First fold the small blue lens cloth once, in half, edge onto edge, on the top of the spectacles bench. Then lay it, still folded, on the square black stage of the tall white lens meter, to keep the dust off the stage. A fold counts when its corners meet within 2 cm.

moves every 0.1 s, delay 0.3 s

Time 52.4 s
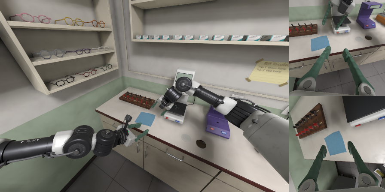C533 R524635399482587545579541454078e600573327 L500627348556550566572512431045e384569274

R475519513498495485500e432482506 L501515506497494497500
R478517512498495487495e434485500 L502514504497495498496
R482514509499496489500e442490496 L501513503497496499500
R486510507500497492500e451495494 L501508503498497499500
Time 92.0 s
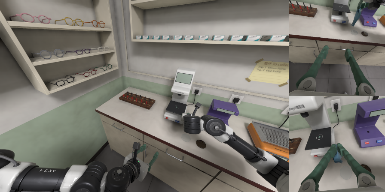C533 R582626377539551576589500454002e628613284 L510640322547553571584500445061e393585273

hold
hold
R506502512
R513504524
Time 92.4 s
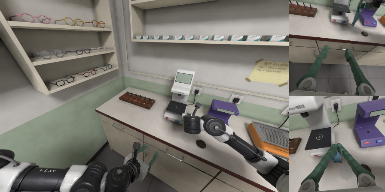C533 R582626377539551576589500454002e628613284 L510640322547553571584500445061e393585273

R517505531
R516505532
R516504532
R516505531
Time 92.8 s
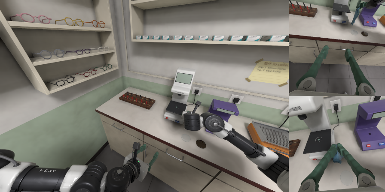C533 R586628385539551576589500454002e630609288 L510640322547553571584500445061e393585273

R516505531
R514505531
R504506529
R493506525
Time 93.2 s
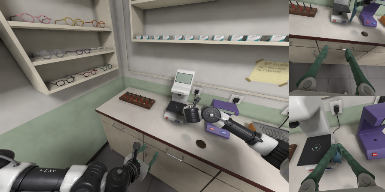C533 R593630399540551576589500454002e634597296 L510640322547553571584500445061e393585273

R482505518
R476504513
R474504510
R475504510
